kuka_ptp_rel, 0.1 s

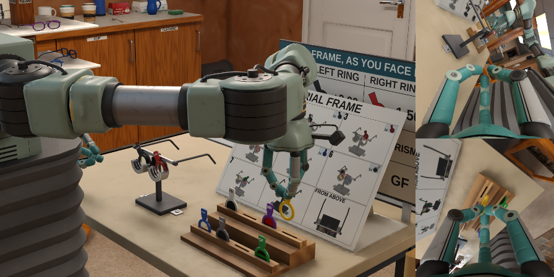R joints 96 65 -95 101 -123 108 3, 472 -395 144, 1 0 -100, -100 2 -1, 0, tips 0 -10 147, 6 4 146, -6 4 145. L joints 16 61 -43 116 -48 43 -105, 372 122 104, 15 -98 -11, 3 -10 99, 11, tips 0 14 147, 12 -7 146, -12 -7 146. Torso joints 402. Base. Camera -440 -1166 633, 64 70 -31, 74 -68 0

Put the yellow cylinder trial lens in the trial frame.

R: PTP_REL {A1 0.89, A2 -0.17, A3 0.37, A4 0.86, A5 0.08, A6 1.00, A7 0.30}
R: GRIP(0.0)
R: SET_index({index_x 1.2, index_y -0.9, index_z 0.5})
L: GRIP(11.7)
